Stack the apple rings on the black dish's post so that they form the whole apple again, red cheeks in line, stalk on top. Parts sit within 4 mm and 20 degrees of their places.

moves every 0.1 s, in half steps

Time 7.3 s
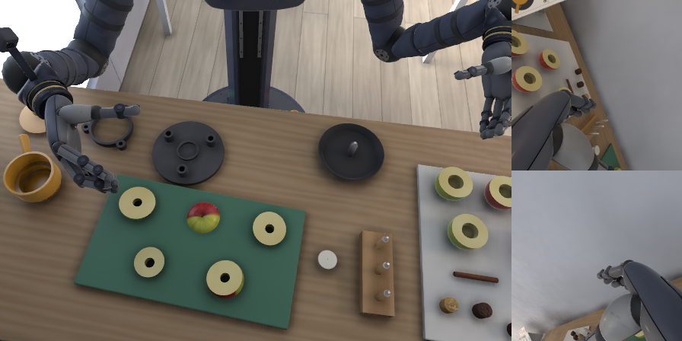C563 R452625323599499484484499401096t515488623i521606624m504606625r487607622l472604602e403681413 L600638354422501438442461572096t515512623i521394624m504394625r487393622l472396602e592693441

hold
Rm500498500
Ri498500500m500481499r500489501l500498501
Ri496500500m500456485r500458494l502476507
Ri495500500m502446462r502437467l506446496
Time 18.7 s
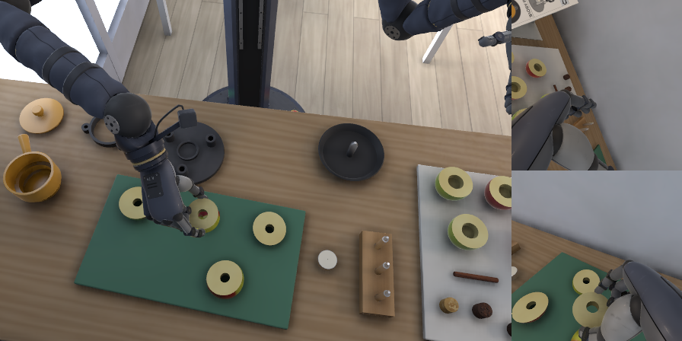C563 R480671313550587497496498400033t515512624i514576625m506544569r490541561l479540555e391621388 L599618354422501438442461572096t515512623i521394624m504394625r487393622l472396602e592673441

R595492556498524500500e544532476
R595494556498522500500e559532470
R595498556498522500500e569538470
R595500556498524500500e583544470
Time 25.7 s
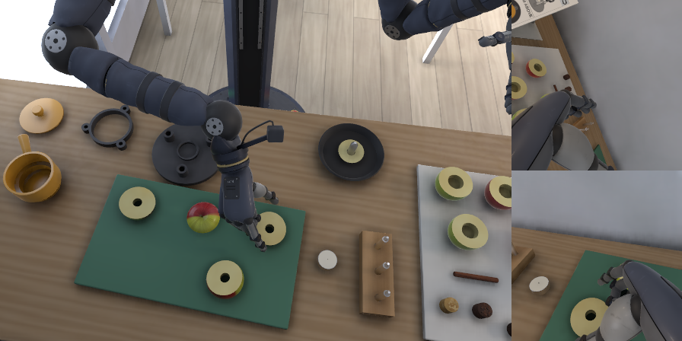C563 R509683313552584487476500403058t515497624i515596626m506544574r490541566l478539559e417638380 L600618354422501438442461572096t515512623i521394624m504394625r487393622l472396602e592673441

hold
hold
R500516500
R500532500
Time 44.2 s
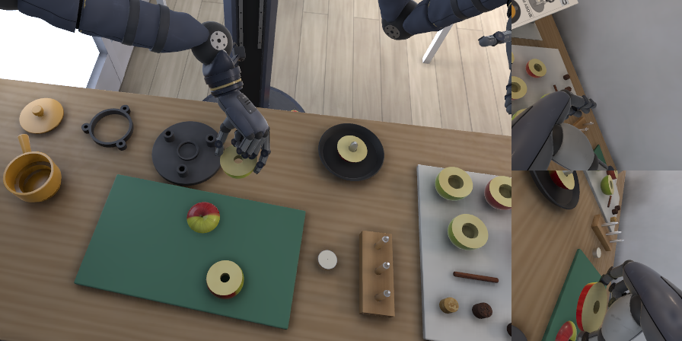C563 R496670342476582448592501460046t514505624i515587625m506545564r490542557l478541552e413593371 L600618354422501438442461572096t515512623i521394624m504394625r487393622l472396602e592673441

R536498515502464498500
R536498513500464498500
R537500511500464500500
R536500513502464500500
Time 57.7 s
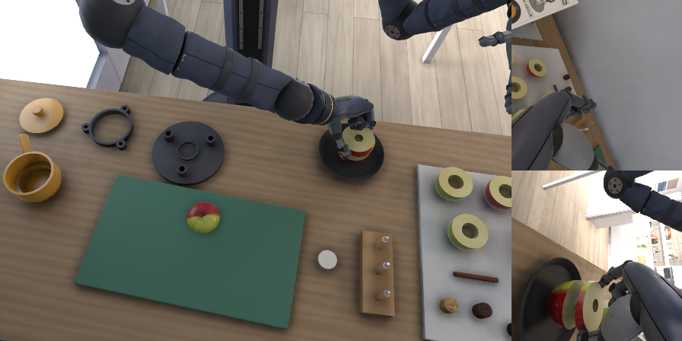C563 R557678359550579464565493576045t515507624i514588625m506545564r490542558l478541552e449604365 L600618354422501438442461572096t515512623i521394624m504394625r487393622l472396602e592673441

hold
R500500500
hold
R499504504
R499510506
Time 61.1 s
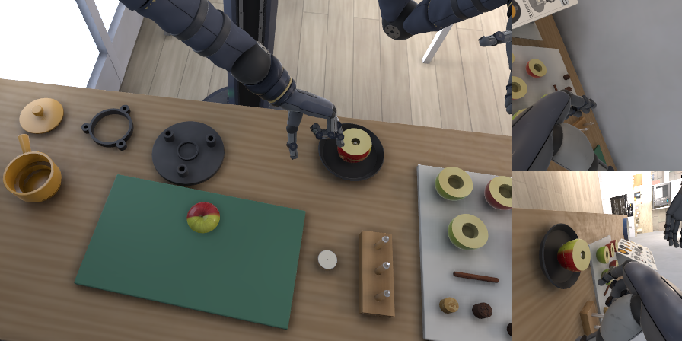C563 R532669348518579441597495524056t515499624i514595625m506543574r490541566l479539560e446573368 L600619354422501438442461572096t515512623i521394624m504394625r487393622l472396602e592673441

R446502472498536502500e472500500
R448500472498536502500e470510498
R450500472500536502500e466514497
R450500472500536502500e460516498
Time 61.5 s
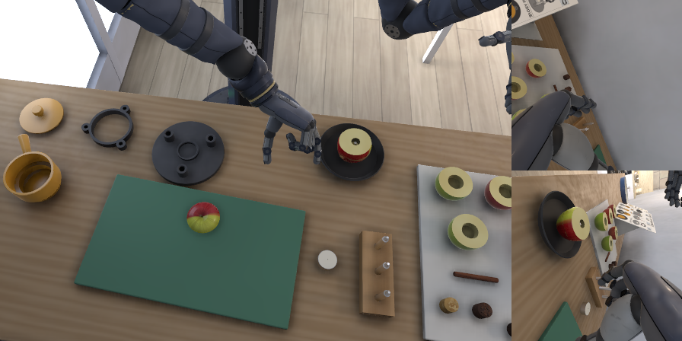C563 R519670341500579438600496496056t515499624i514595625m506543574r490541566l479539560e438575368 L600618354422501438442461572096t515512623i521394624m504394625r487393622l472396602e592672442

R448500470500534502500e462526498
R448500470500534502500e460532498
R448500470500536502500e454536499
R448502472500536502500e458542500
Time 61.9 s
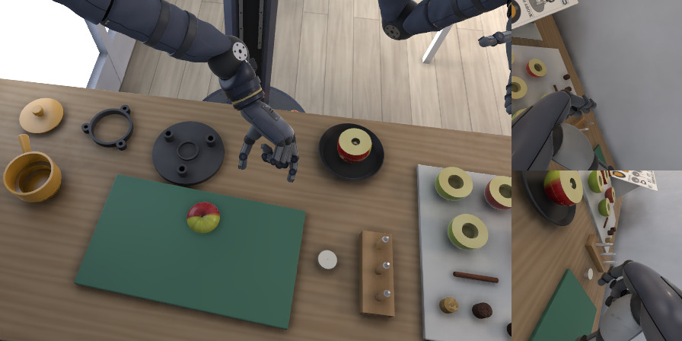C563 R507670335483579441595498469056t515499624i514595625m506543574r490541566l479539560e429582368 L600619354422501438442461572096t515512623i521394624m504394625r487393622l472396602e592673441

R448502470500536502500e465534501
R448502468500536502500e482520501
R448506470500536502500e492510501
R448508470500536502500e492508501
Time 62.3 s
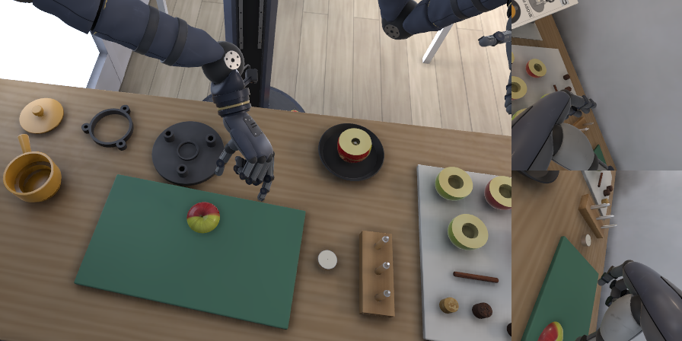C563 R494671328466578448583499444056t515499624i514595625m506543574r490541566l479539560e423587368 L600618354422501438442461572096t515512623i521394624m504394625r487393622l472396602e592672442

R448510470500534502500e492510501
R448510468500534502500e498510500
R450514468500536502500e500512498
R452520471500534502500e492532499
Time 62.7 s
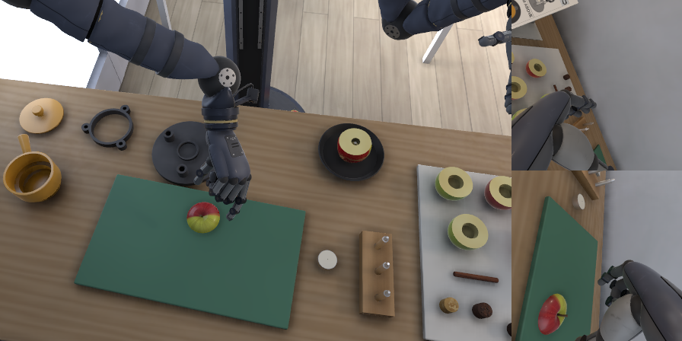C563 R482674322453578459565500424056t515499624i514595625m506543574r490541566l479539560e422589368 L600618354422501438442461572096t515512623i521394624m504394625r487393622l472396602e592673441

R459520476500528500500e484540502
R468518483500520500500
R481512491500510502500
R494504497
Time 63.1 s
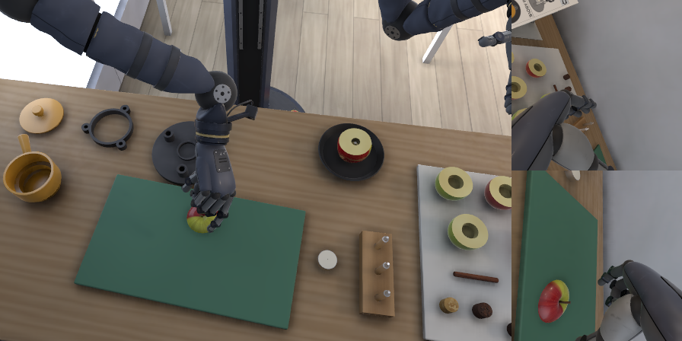C563 R476677319448578466555500417056t515499624i514595625m506543574r490541566l479539560e420596368 L599618354422501438442461572096t515512623i521394624m504394625r487393622l472396602e592673441

R500500500
hold
hold
R500506498t500509500i500491500
R500514498t500513500i500487500
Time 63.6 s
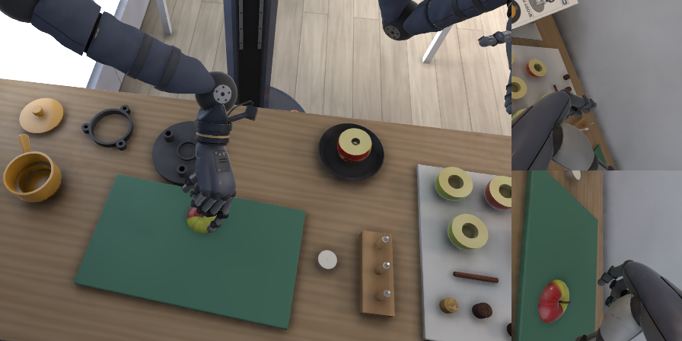C563 R476678319448578465555500417053t515500624i514593625m506543574r490541566l479539560e420596368 L600618354422501438442461572096t515512623i521394624m504394625r487393622l472396602e592673441

R500518500t500513500i500487500
R500518502t500512500i500487500
R500518502t500511500i500488500
R500516502t500509500i500488500
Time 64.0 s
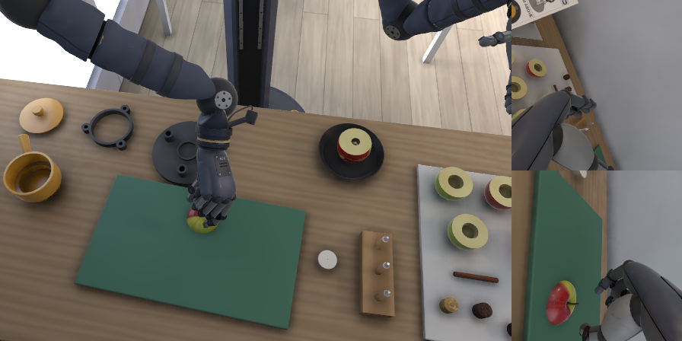C563 R476682319447578466555500417027t515517624i515575625m506543574r490541566l479539560e421599368 L600618354422501438442461572096t515512623i521394624m504394625r487393622l472396602e592673441

R500516502t500508500i501488500
R500518500t500509500i501488500
R500518500t500510500i500495500
R500516500t500504500
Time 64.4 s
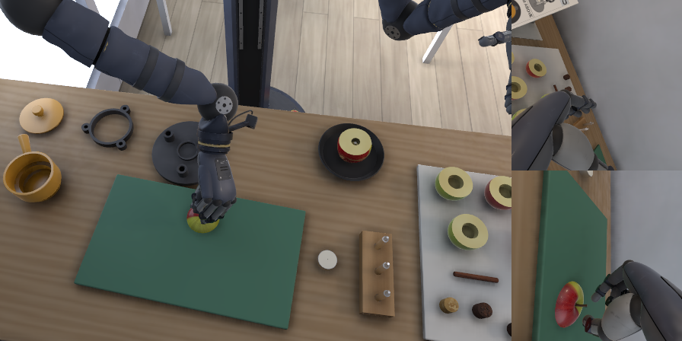C563 R476686319447578465555500417010t515528624i515562625m506543574r490541566l479539560e422602368 L600618354422501438442461572096t515512623i521394624m504394625r487393622l472396602e592673441

R500514500t501503499i501494499m500500499r500500499l500500499
R500512500t500502500i500497500m500501500r500499500l500500499
Rt500502500i500498500m500501500e504496499
R498502500t500506499i500496499m500500498r500500498l500501499
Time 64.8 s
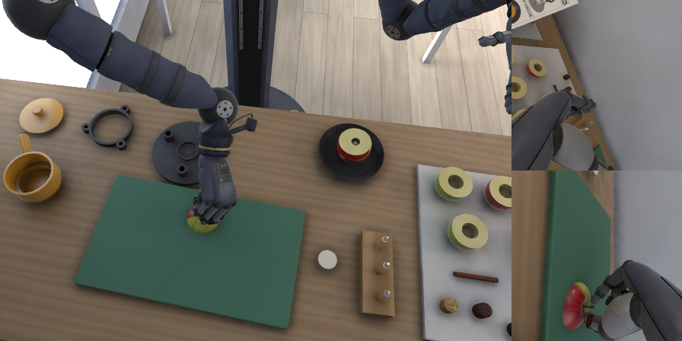C563 R476688319448578465555500417005t515531624i516559625m506544574r490540566l479539559e423603368 L600618354422501438442461572096t515512623i521394624m504394625r487393622l472396602e592673441

Rt499500500i500499500m500499500r500501500l500500501
R500500500t500503499i500497499m500499500r500500499l501500500
Rt500501501i500499501m500500501r500500501l500500501
R500500500t500503501i500497501
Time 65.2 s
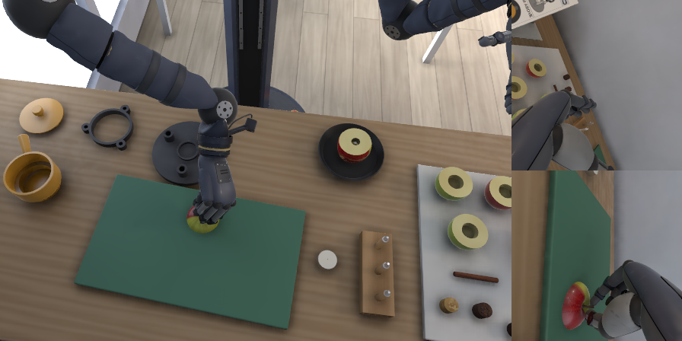C563 R476688319447578465555500417000t515535624i516556625m506543574r490540566l479539559e423603367 L600618354422501438442461572096t515512623i521394624m504394625r487393622l472396602e592673441

R500502500t500503501i500497501
Rt500505500i501495500
Rt500506500
Rt500502499
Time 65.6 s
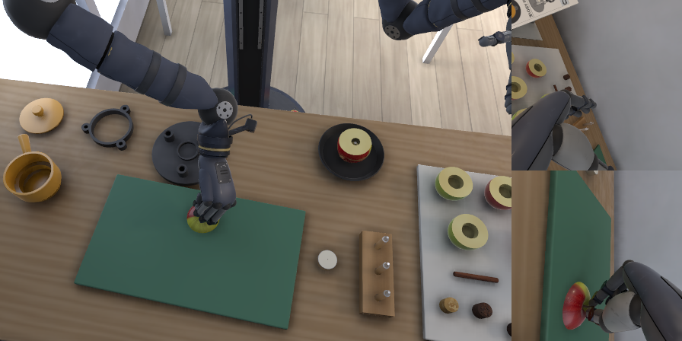C563 R476688318448578465555500417000t515538625i517553626m506543574r490540566l478539560e423603367 L600618354422501438442461572096t515512623i521394624m504394625r487393622l472396602e592673441

Rt501504498i501495498m500500499r500500499l501500499
Rm500500498r500500498l501500498
R500498502i500498499m500500497r500500497l500500497
hold
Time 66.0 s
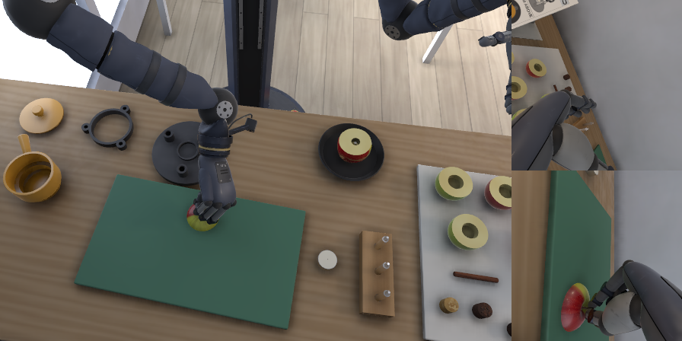C563 R476688319448578465555500417000t515536625i517550625m506544571r490540563l479539557e423603367 L600618354422501438442461572096t515512623i521394624m504394625r487393622l472396602e592673441

hold
R498498500
hold
R500494498
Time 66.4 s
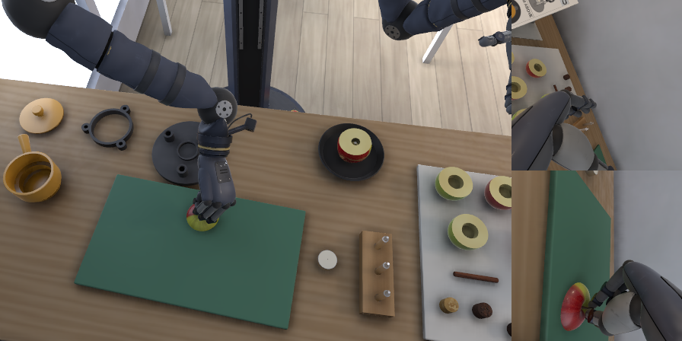C563 R476688319448578465555500417000t515536625i517550625m506544571r490540563l478539557e422603368 L600618354422501438442461572096t515512623i521394624m504394625r487393622l472396602e592673441

R500490498
R500484500
R500482502
R500480502
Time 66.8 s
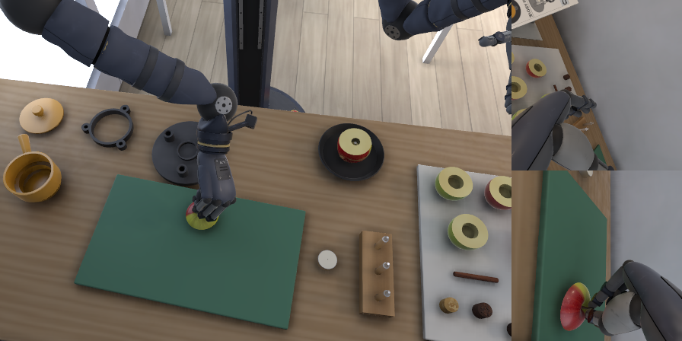C563 R476685319448578465555500417000t515536625i517550625m506544571r490540563l478539557e422601368 L600618354422501438442461572096t515512623i521394624m504394625r487393622l472396602e592673441

R498482500
R498488498
R500496500
hold
hold
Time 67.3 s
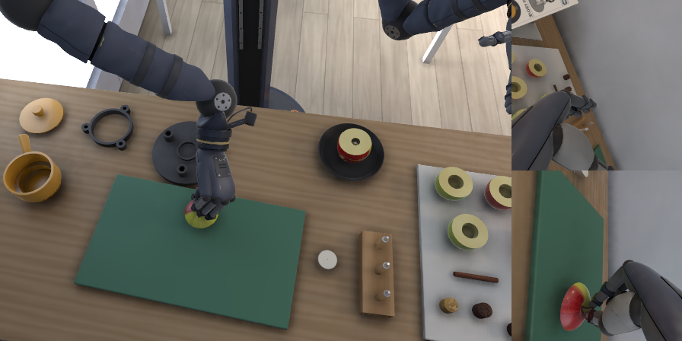C563 R475682319448578465555500417000t515536625i517550625m506544571r490540563l478539557e421599368 L600618354422501438442461572096t515512623i521394624m504394625r487393622l472396602e592673441

R500512500
R500524500
R500524500
R502518500
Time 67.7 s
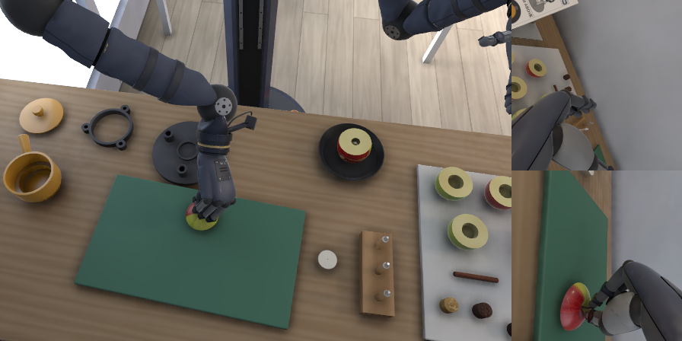C563 R476686318447578466555500417000t515536625i517550625m506544571r490540563l478539557e422602368 L600618354422501438442461572096t515512623i521394624m504394625r487393622l472396602e592673441

R500512500
R500508502
R500504502
hold
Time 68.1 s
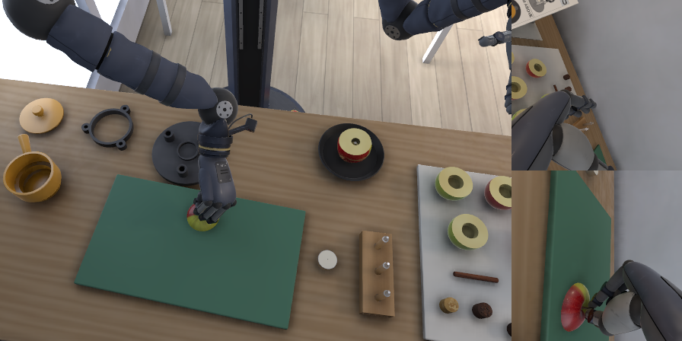C563 R476688319448578465555500417000t515536625i517550625m506544571r490540563l478539557e422604368 L600618354422501438442461572096t515512623i521394624m504394625r487393622l472396602e592673441

hold
R500500500t501503499
Rt500501500
Rt500499500i500502501
Rt500498500i499504501
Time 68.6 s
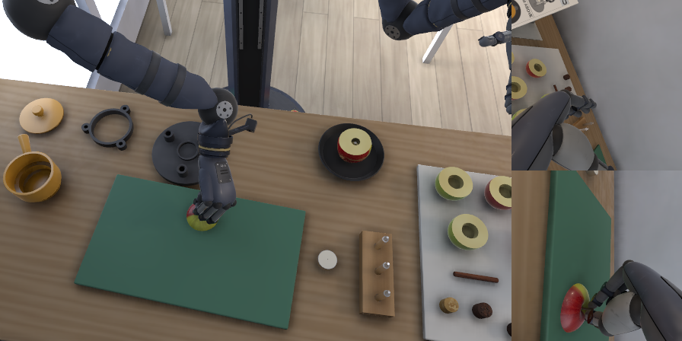C563 R476688319448578465555500417000t515534625i517549625m506544571r490540563l478539557e422604368 L600618354422501438442461572096t515512623i521394624m504394625r487393622l472396602e592673441

Rt500497500i499505502
Rt500493500i498512501m500500501r500500501l500500501
Rt500495499i498512500m500500502r500500502l500500502
Rt500500499i499507499m500500503
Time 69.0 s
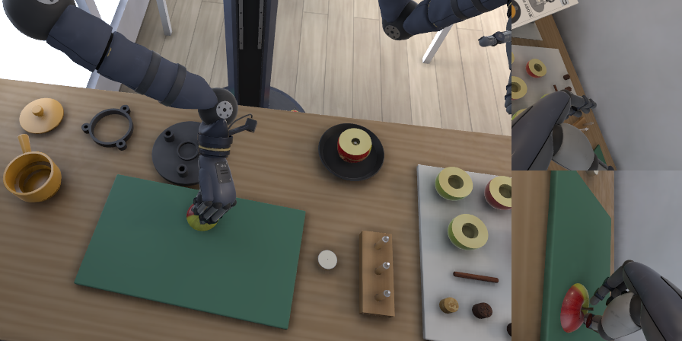C563 R476688319448578465555500417008t515528625i516559626m506544572r490540564l478539558e422604368 L600618354422501438442461572096t515512623i521394624m504394625r487393622l472396602e592673441

Rt500504500r500500502
Rl501500501
hold
hold
hold
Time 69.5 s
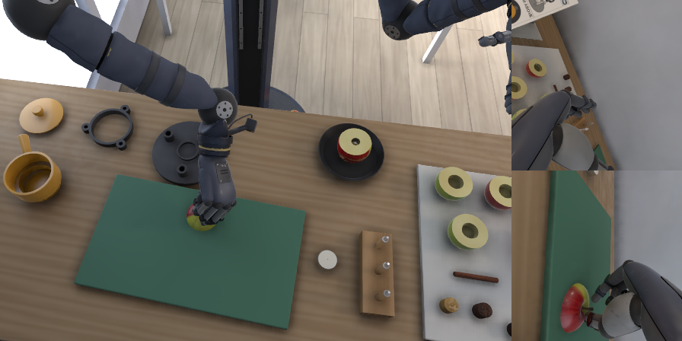C563 R476688319448578465555500417005t515532625i515561625m506544574r490540566l479539559e422604368 L600618354422501438442461572096t515512623i521394624m504394625r487393622l472396602e592673441

R499500504e504494499
R499500508
hold
R500500502
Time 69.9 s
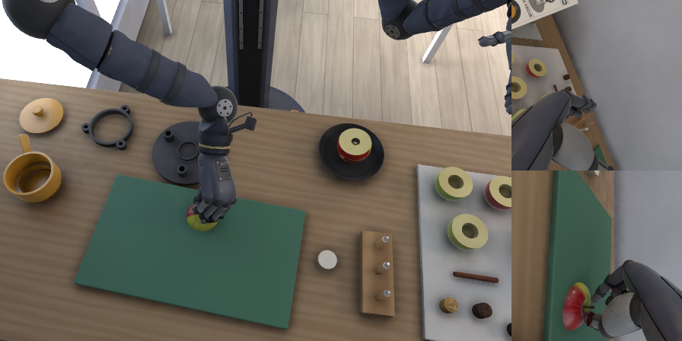C563 R476688320448578465555500417005t515532625i515561625m506544574r490540566l479539559e422603368 L600618354422501438442461572096t515512623i521394624m504394625r487393622l472396602e592673441

hold
hold
R500500502t500506500i500496501
R501500504
R499502504t501506500i501494500
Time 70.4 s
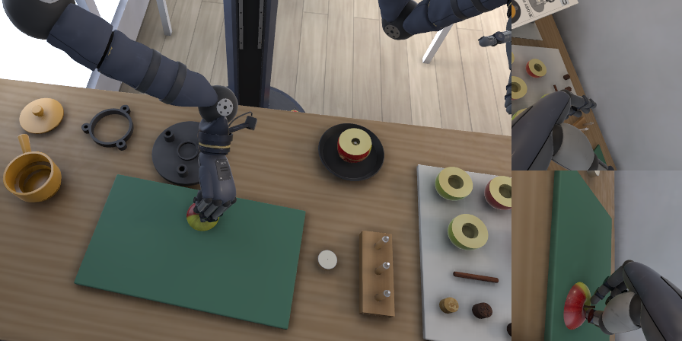C563 R476688320448578465555500417000t515537625i516558626m506544574r490540566l479539559e422603368 L600618354422501438442461572096t515512623i521394624m504394625r487393622l472396602e592673441

Rt500506499i501493499
Rt501503499i501495499
Rt500503498i501495498m500500498r500500499l500500499
R500500500t500505498i501494498r500501498l500500498
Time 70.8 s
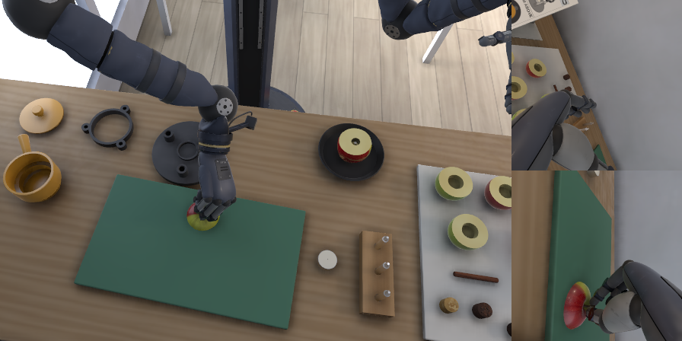C563 R476688320448578465555500417000t515539624i516555626m506544573r490540565l479539559e422603368 L600618354422501438442461572096t515512623i521394624m504394625r487393622l472396602e592673441

Rt500505499m500500497r500500497
Rr500500498l500500498
R500498500
hold
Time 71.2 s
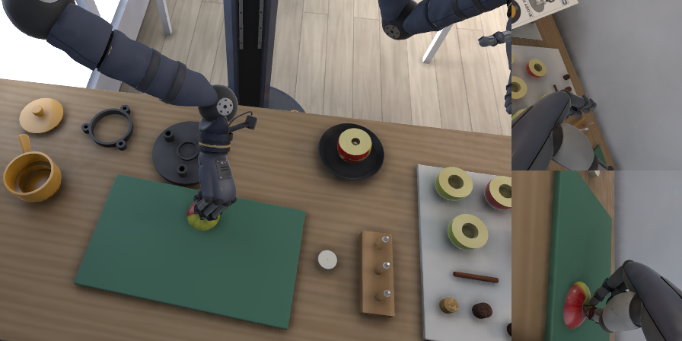C563 R476688320448578465555500417000t515539625i516555626m506544571r490540563l479539556e422603368 L600618354422501438442461572096t515512623i521394624m504394625r487393622l472396602e592673441

R500496500
R500494500
R500492500
R500486500
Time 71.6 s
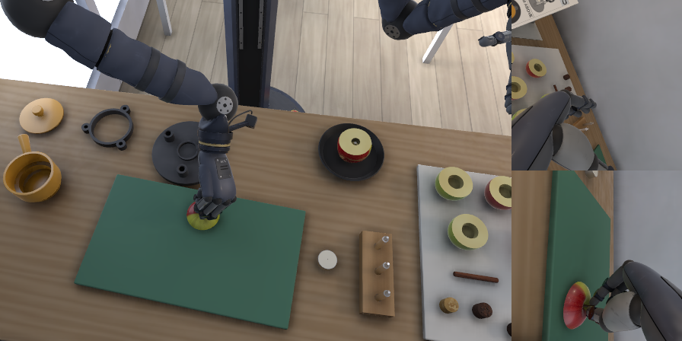C563 R476687320448578465555500417000t515539625i516555626m506544571r490540563l479539556e422602368 L600618354422501438442461572096t515512623i521394624m504394625r487393622l472396602e592673441

R500480500
R500478502
R500482502
R500488502
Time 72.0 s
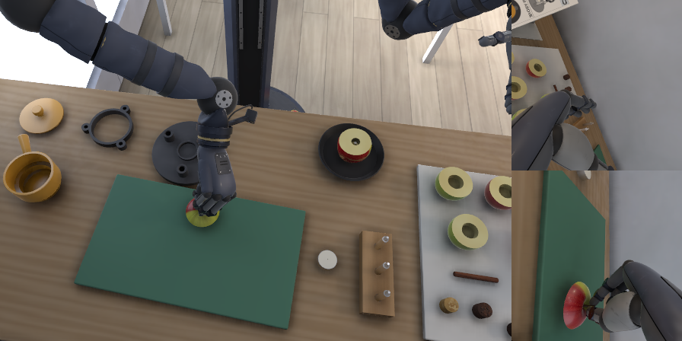C563 R476683320448578465555500417000t515539625i516555626m506544571r490540563l479539556e421600368 L600618354422501438442461572096t515512623i521394624m504394625r487393622l472396602e592673441

hold
hold
hold
R509490505500490500500
R521480511500476500500e492476503
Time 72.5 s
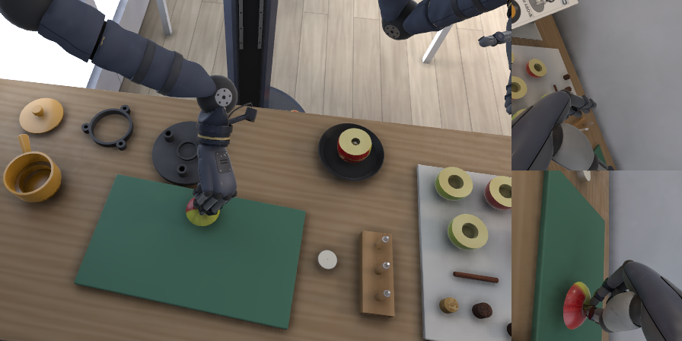C563 R477682321449578464558500418000t515539625i516555626m506544571r490540563l478539556e420599368 L600618354422501438442461572096t515512623i521394624m504394625r487393622l472396602e592673441

R528474516500468500500
R533472521498466500500
R537472524498464500500
R537474522500464502500
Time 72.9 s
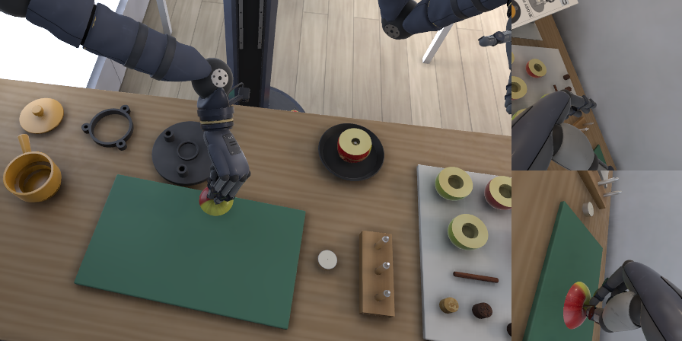C563 R484676325460577451577500436000t515539625i516555626m506544571r490540563l478539556e418593369 L600618354422501438442461572096t515512623i521394624m504394625r487393622l472396602e592672442

R537478522500464502500e497476504
R537480524500464500500e493476505
R537484524500464500500e497482504
R539486524500464500500e495484503
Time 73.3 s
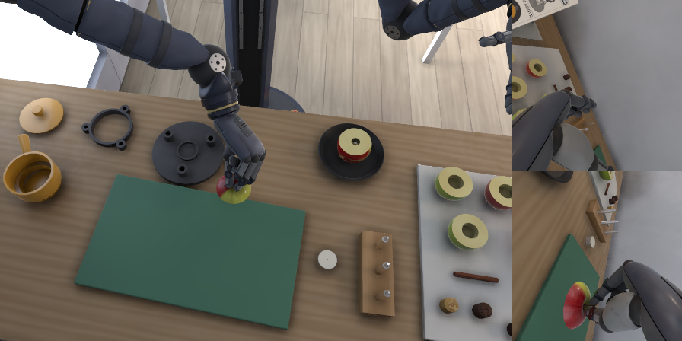C563 R493671329474577441591501460000t515539625i516555626m506544571r490540563l478539556e417588370 L600618354422501438442461572096t515512623i521394624m504394625r487393622l472396602e592673441

R539488522500464500500e500486502
R540490520500464500500e504488501
R541492520498464500500e506488499
R541494522498464498500
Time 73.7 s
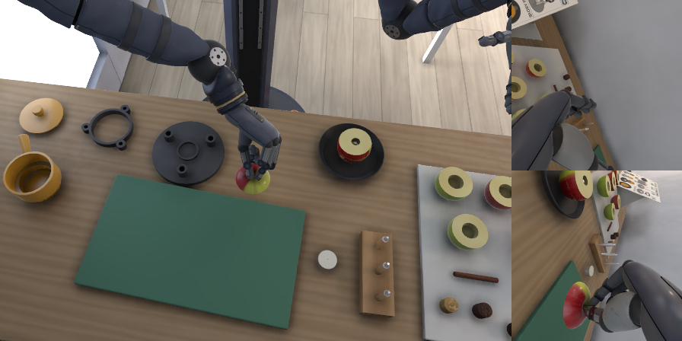C563 R503669334491576436599501486000t515539625i516555626m506544571r490540563l478539556e418586370 L600618354422501438442461572096t515512623i521394624m504394625r487393622l472396602e592672442

R541494522500464498500
R539496522500464500500
R539498522500464500500
R541498522500464500500
